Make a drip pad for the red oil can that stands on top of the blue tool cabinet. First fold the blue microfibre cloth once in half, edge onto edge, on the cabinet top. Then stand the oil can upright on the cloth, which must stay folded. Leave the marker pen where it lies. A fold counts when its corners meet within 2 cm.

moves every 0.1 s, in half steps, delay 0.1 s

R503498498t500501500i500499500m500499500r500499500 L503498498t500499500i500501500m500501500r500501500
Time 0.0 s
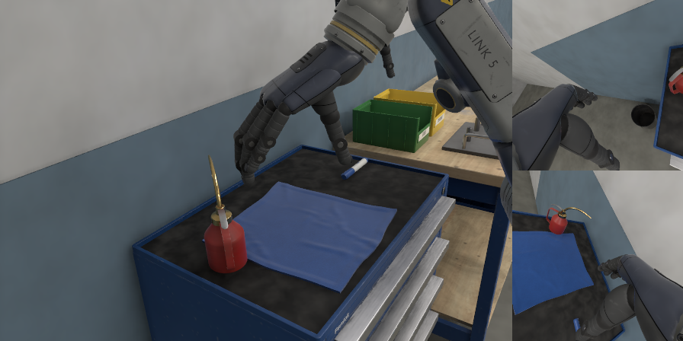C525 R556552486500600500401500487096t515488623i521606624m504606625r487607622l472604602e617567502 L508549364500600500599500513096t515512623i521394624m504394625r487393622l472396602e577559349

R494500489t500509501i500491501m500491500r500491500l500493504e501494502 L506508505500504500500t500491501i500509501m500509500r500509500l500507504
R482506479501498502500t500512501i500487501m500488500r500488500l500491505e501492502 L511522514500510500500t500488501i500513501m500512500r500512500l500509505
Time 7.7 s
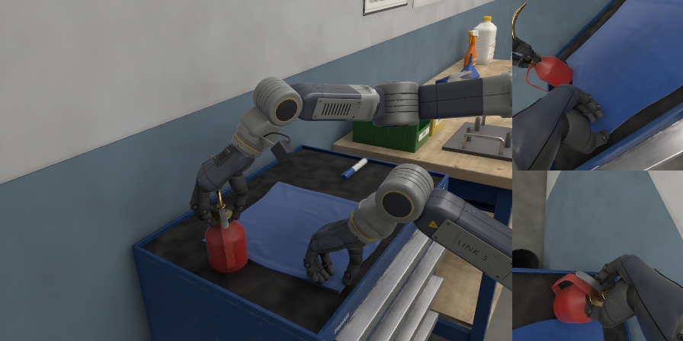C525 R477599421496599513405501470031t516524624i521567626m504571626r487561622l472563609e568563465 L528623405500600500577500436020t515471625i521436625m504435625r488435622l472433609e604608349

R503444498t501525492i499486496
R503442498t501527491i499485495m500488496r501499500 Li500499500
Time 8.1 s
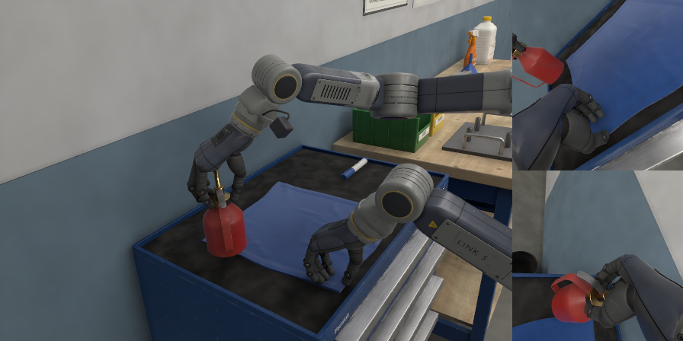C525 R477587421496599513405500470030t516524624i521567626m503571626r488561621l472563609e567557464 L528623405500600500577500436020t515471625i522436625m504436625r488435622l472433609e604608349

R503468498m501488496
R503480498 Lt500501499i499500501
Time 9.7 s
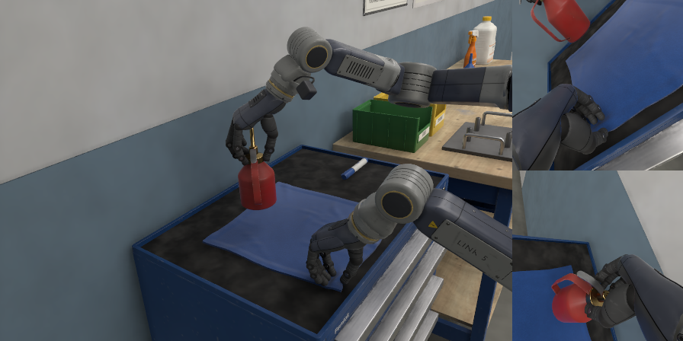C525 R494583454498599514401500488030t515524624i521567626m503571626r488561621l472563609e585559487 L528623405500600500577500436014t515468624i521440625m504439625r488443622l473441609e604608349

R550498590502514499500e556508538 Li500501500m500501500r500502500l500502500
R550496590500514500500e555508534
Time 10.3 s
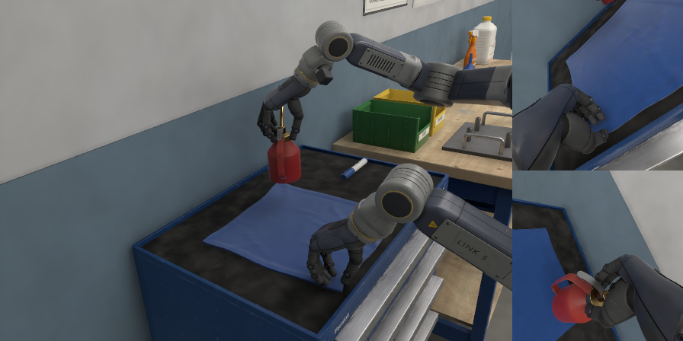C525 R511583487500599514400499507030t515524624i521567626m503571626r488562621l472563609e607564499 L528623405500600501577501436014t515469624i521441625m504439625r488445622l473443609e604608349

R549498588502516499500r500499500e550500517
R549500586500516500500e545502514
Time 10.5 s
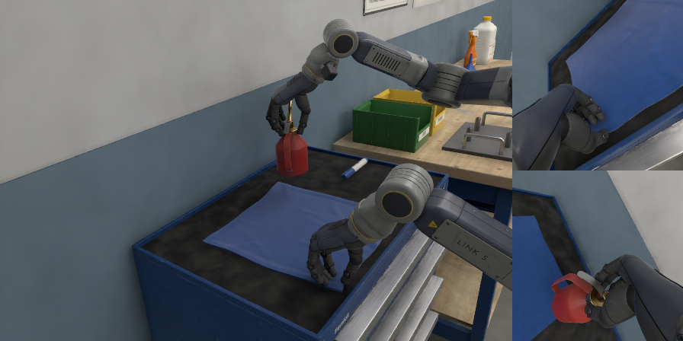C525 R515583494501599514401500511030t515524624i521567626m503571626r488562622l472563609e610564500 L528623405500600501577501436014t515469624i521441625m504439625r488445622l473443609e604608349

R541508572500514500500e539510508
R532520556502510499500
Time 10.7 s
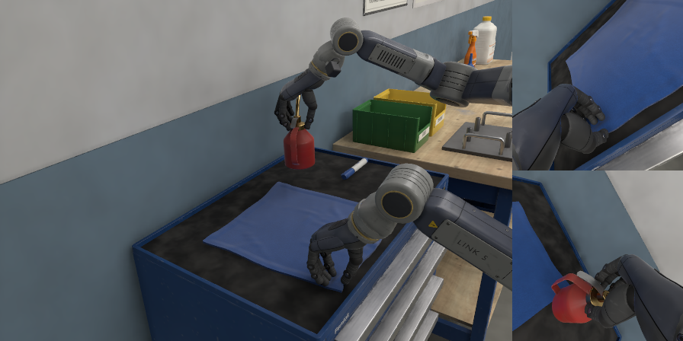C525 R520584504502599514401500517030t515524624i521567626m503571626r487562622l472563609e615565502 L528623405500600501577501436014t515469624i521441625m504439625r488445622l473443609e604608349

R521538534
R514546519
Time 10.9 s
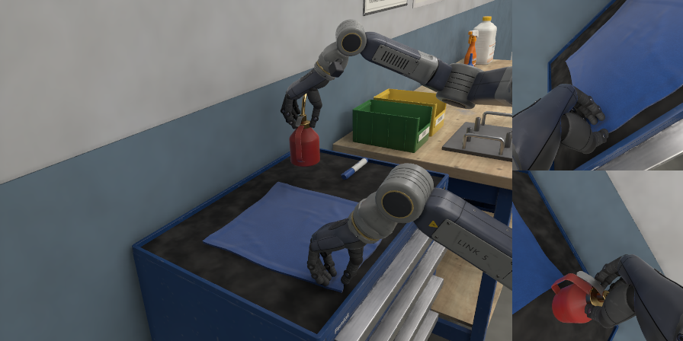C525 R524587512503599514402500521030t515523624i521567626m503571626r487562622l472563609e620568502 L528623405500600501577501436014t515469624i521441625m504439625r488445622l473443609e604608349

R509544508
R505538504
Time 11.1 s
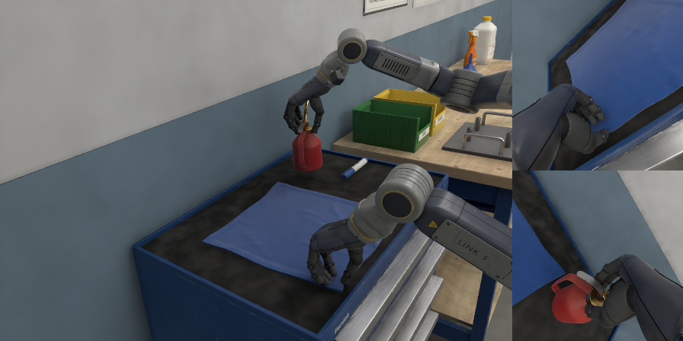C525 R525593513503599514402500521030t515524624i521567626m503571626r487562622l472563609e622572502 L528623405500600501577500436014t515469624i521441625m504440625r488445622l473443609e604608349

R504530499
R503522498e506510498
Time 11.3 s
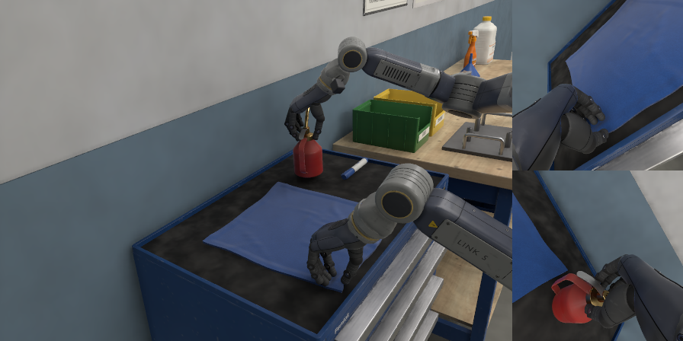C525 R525597514503599514402500521030t515523624i521567626m503571626r487562622l472563609e622574501 L528623405500600501577500436014t515469624i521441625m504440625r488445622l473443609e604608349

R503510498
hold
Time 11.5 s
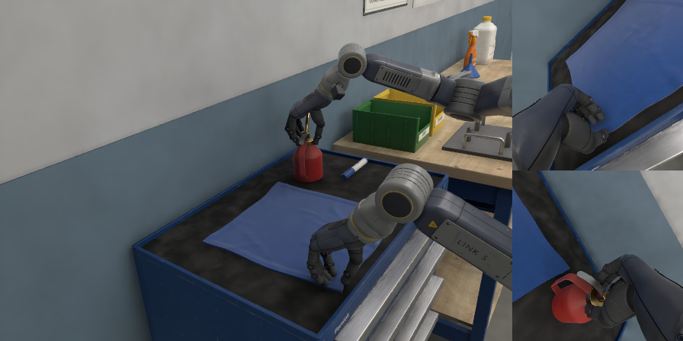C525 R526599514503599514402500521030t515523624i521567626m503571626r487562622l472563609e623574501 L528623405500600501577500436014t515469624i521441625m504440625r488445622l473443609e604608349

hold
Ri499488496m501489496r500499500
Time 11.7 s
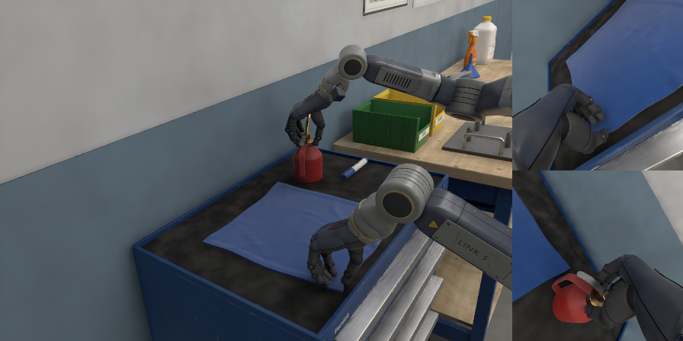C525 R526600514503599514402500521030t515523624i521566625m504570626r487561622l472563609e623574501 L528623405500600501577501436014t515469624i521441625m504440625r488445622l473443609e604608349

R502500499t500512497i500494498m501495498 Lt500495499i500503499m500501500
Rt500499500i500501500m500501500r500501500 Lt501491498i500505499m500502500
Rt500499500i500502500m500502500r500502500l500502500 Lt501490498
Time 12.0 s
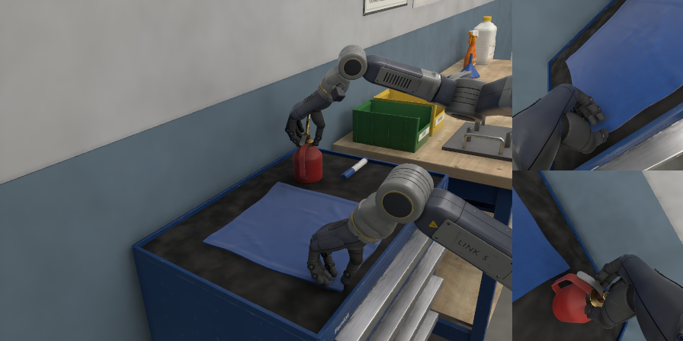C525 R526600514503599514402500521031t515522624i521566625m504570626r487561622l472563609e623574501 L528623405500600501577500436011t515467624i521442625m504440625r488445622l473443609e604608349

Rt500498500i500503500m500503500r500504500l500504500 Li500504499m500502500r500501500l500501500
Rt500498500i500504500m500504500r500505500l500505500 Lt500495499i500503499m500502500r500502500l500502500
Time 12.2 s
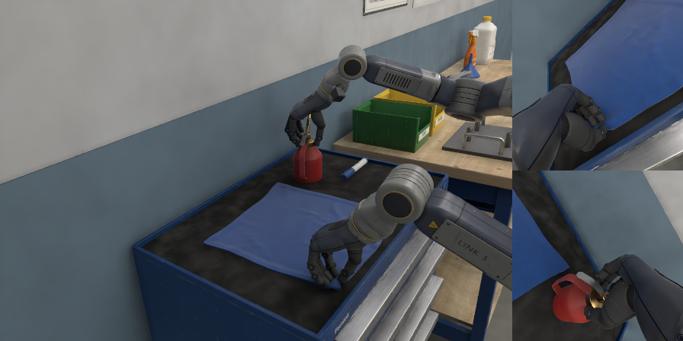C525 R526600514503599514402500521035t515520625i521568625m504572626r487563622l472564609e623574501 L528623405500600501577500436004t516461623i521444625m504442624r488445622l473443609e604608349

R503498498t500493500i500510500m500508500r500514500l500511500 Li500504499m500502500
Rt500486499i500516500m500514499r500520500l499521500 Lm500502500r500502500l500502500
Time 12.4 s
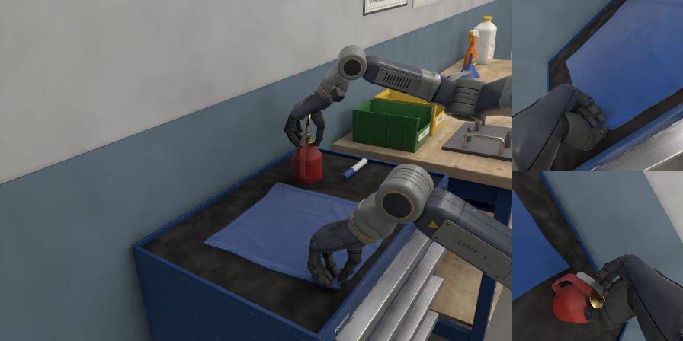C525 R526600514503599514402500521039t515519625i521571625m504575626r487566622l472568609e623574501 L528623405500600500577500436003t516461623i521444625m504443624r488447622l473445609e604608349

Rt500488500i500514500l500517500 Lt500495499m500502500
Rt500493500m500506500r500511500l501509500 Li500504499
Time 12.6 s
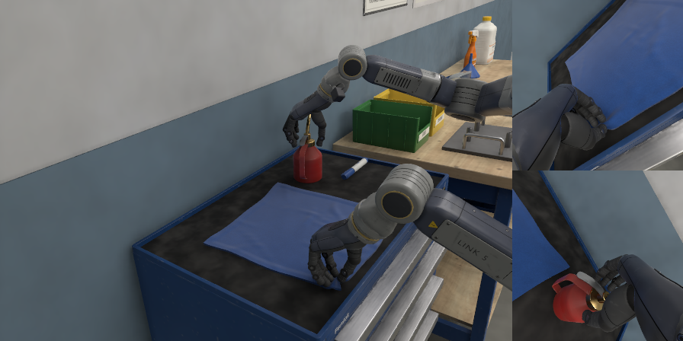C525 R526600514503599514402500521057t515511624i521581625m504584625r487580622l471582610e623574501 L528623405500600500577500436002t516461623i521445625m504444624r488448622l473446609e604608349

Rl501503500 Lt500494498i499505499m500502500r500501500l500501500
Rl501503499 Lr500502500l500502500
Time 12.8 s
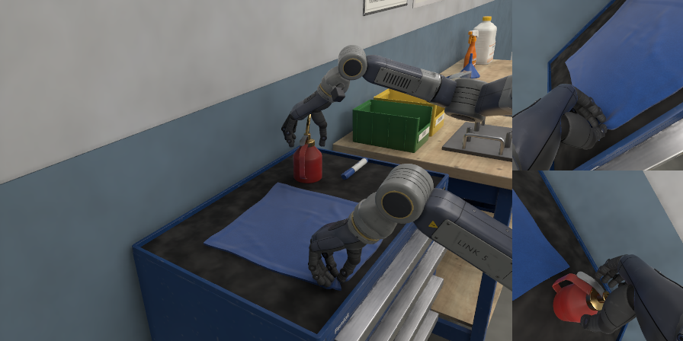C525 R526600514503599514402500521065t515506624i521586625m504587625r487586622l472587610e623574501 L528623405500600500577500436001t516461623i521445625m504444624r488448622l473446609e604608349

Rl500502499 Lt500494498
Lt500493498i500505498m500502500
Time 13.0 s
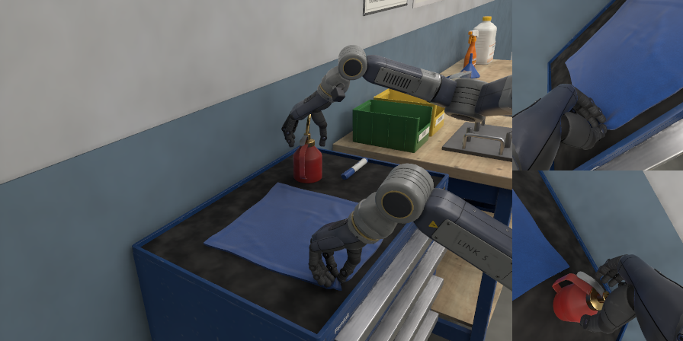C525 R526600514503599514402500521065t515506624i521586625m504587626r487587622l473587610e623574501 L528623405500600501577500436000t515461623i520445625m504445625r487450622l472448610e604608349

Rl499504499
R500486497l499503499 Li500506498
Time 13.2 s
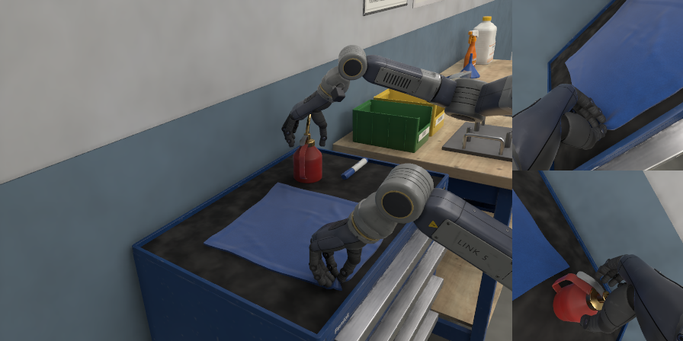C525 R526600514503599514402500521065t515506624i521586625m504587626r487587622l473587610e623574501 L528623405500600500577500436000t516461623i521445625m504446625r488450622l472448609e604608349

R502468499l499503499 Lr500501500l500501500
R504448495
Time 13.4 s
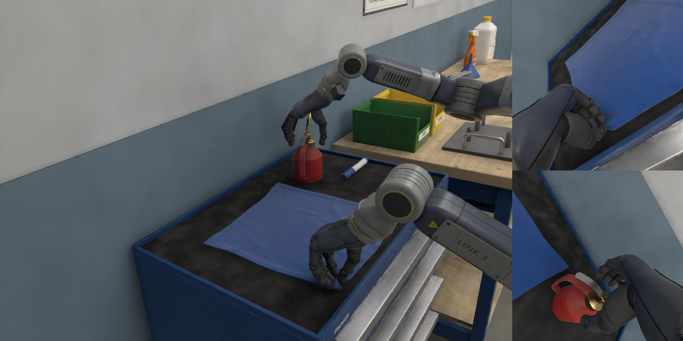C525 R525598514503599514402500521065t515506624i521586625m504587626r487587622l472589609e623574501 L528623405500600500577500436000t516461623i521446625m504446625r488450622l472448609e604608349

R506434491
R514434479498504501500e499464508 Lm500502499
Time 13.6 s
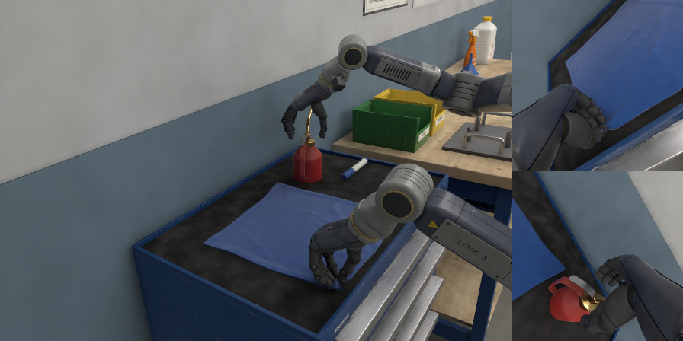C525 R526592514503599514402500521065t515506624i521586625m504587626r487587622l472589609e622571502 L528623405500600500577500436000t516461623i521446625m504446625r488451622l472449609e604608349

R527442462497508502500
R530454460497508502500
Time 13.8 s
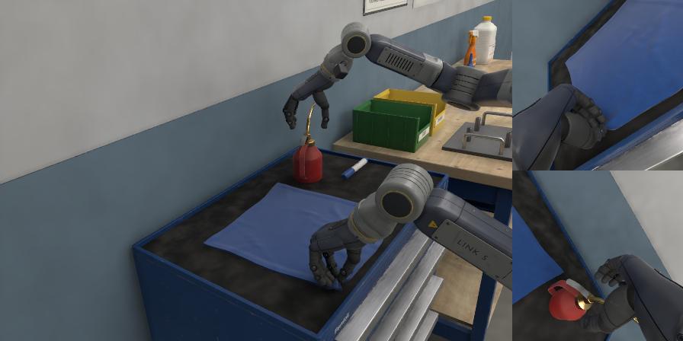C525 R527585511503599513403500523065t515506624i521586625m504587626r487587622l472590609e622568503 L528623405500600500577500436000t516461623i521446625m504446625r488451622l472449609e604608349

R525468466497506500500
R516482478
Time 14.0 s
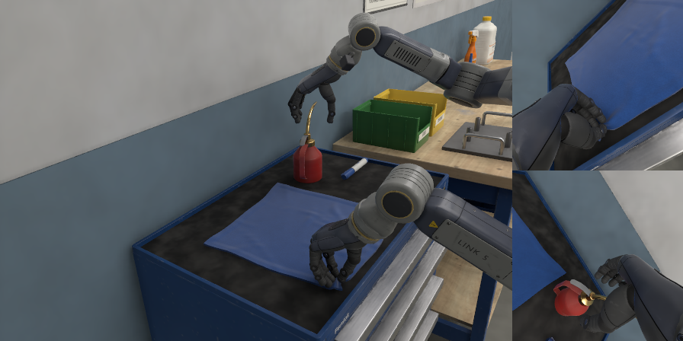C525 R531580506503599512404499526065t515506624i521586625m504587626r487587622l472590609e623565503 L528623405500600500577500436000t516461623i521446625m504446624r488451622l472449609e604608349

hold
hold
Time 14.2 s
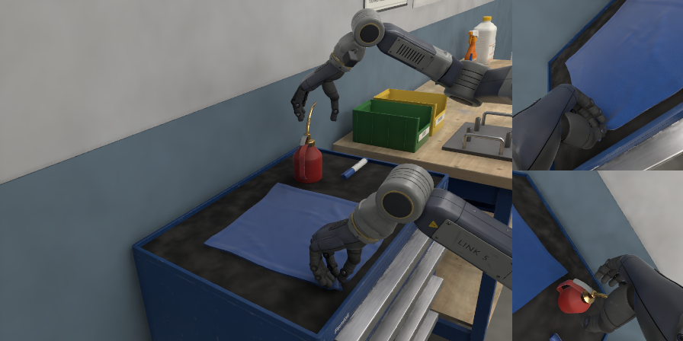C525 R532580505503599512404500527065t515506624i521586625m504587626r487587622l472590609e623565503 L528623405500600500577500436000t515461623i521446625m504447624r488451622l472449609e604608349

R502498499
hold
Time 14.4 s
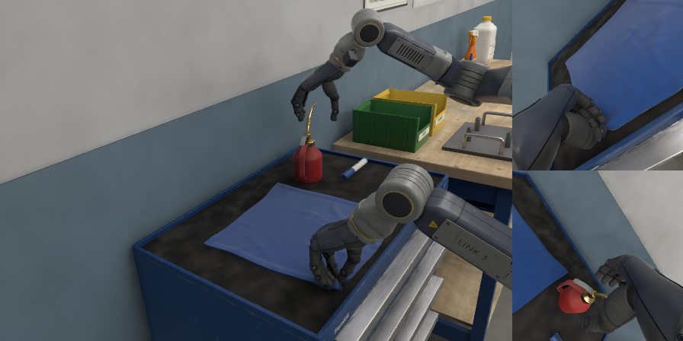C525 R531580505503599511404500527065t515506624i521586625m504587626r487587622l472590609e623565503 L528623405500600500577500436000t515461624i521446625m504447624r488451622l472449609e604608349

R504500495500502500500t500505500i500495500m500495500r500495500l501494500
R512506483498504501500t500512500i500488500m500488500r500488500l501487500
R525516466498506501500i500488500m500488500r500488500l500488500
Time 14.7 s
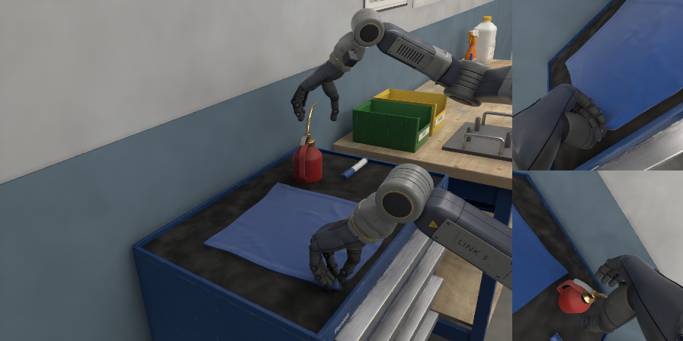C525 R532580505503599511404500527063t515507624i521585625m504586626r487586622l472588609e623565503 L528623405500600500577500436000t515461624i521446625m504447624r488451622l472449609e604608349

R538526447497510502500t500511500i500488500m500487500r500488500l500489500
R545534434495514504500t500510500i500488500m500488500r500488500l500489500e526530495 Lt501492498
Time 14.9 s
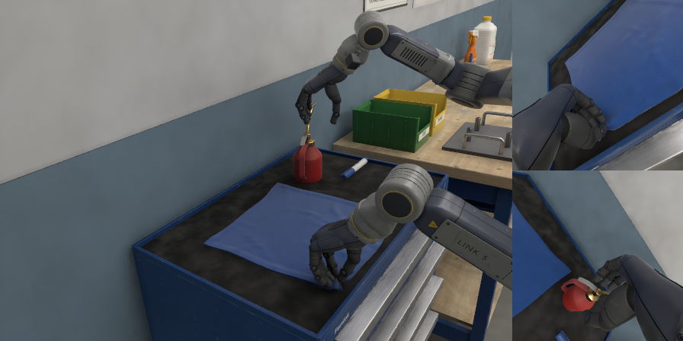C525 R535582500503599510405500530043t515517625i521575625m504575626r487576622l473577609e626569503 L528623405500600500577500436000t515461624i521446625m504447624r488451622l472449609e604608349

R550540427494516502500t500510500i500495500m500494500r500494500l500495500e528532494
R553542423494518502500t500505500i500495500m500495499r500495500l500495500e521534492
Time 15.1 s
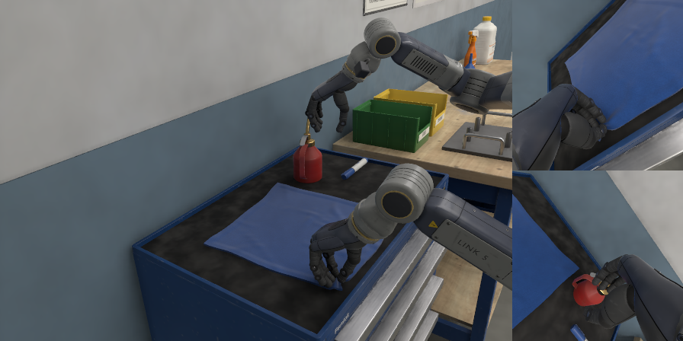C525 R540587492502600508407499536030t515523625i521567626m504567626r487568622l473570609e630572502 L528623405500600500577500436000t515461624i521446625m504447624r488451622l472449609e604608349

R553542420494518502500t500503499i500496499m500497499l500498500e513536488 Li500506498l500501500
R554542422494518502500t500503500i500497500m500498500e509536486 Lr500501500
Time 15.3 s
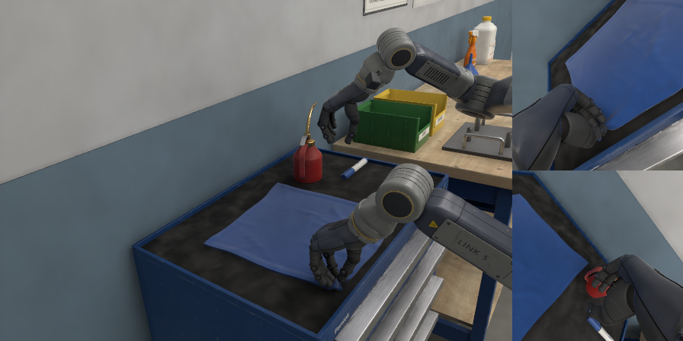C525 R544590486501600507409499540025t515526625i521567626m504566626r487567622l473569609e631574502 L528623405500600500577500436000t516461624i521446625m504447624r488451622l472449609e604608349

R554542422494516502500t500504499e506536485
R553544423494516499500t500508498i499497499m500498499e499536486 Lt500492497
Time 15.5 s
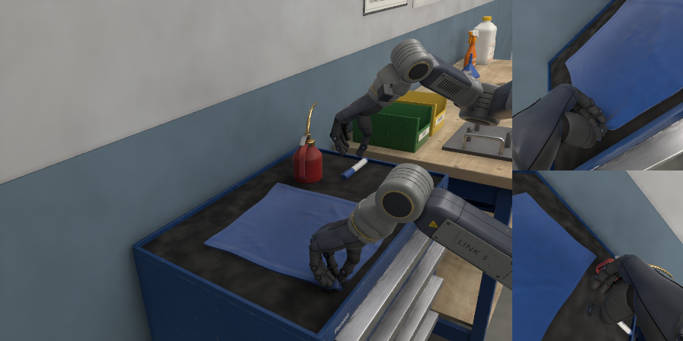C525 R551596475500600504412499548021t515528624i521564625m504564625r487565622l472567609e633581500 L528623405500600500577500436000t516461624i521446625m504447624r488451622l472450609e604608349

R550544433494516499500t499500500i500501500m501500500e501534484
R542544443496512501500i500501500e507534482
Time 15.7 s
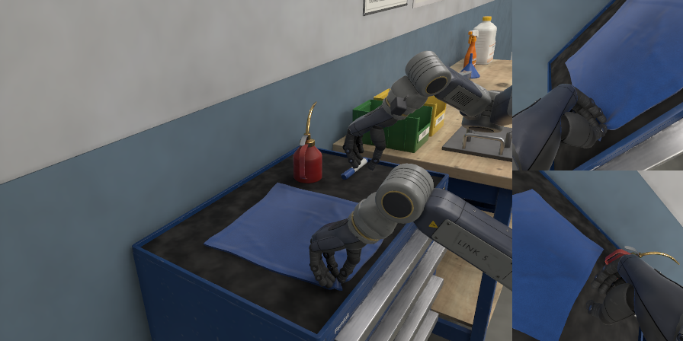C525 R555600469500600502415499552018t516531624i521563625m504564625r487565622l472567609e633583499 L528623405500600500577500436000t516461624i522446625m504447624r488452622l472450609e604608349

R538550457t500497501m500501500e521534482
R533552470e532530483 Li499506498
